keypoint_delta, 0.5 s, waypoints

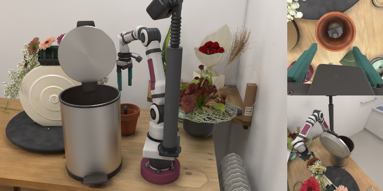R -90 499 1376, 0 100 0, 51 0 86, 80. Camera 772, 0 37 93, 100 -1 0

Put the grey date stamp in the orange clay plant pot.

done
